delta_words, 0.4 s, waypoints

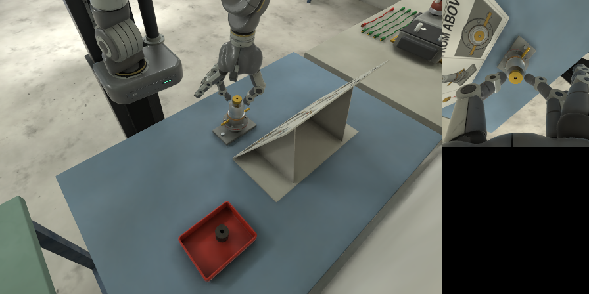R 53 480 554, 0 100 0, -96 0 29, 36, tips 0 -31 176, 30 115 165, 0 29 178, -30 115 165. Camera 631, 0 80 60, 100 -1 0

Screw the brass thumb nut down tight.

R right 0 ccw 4 close 1t500500500i500509493m500500500r500508493
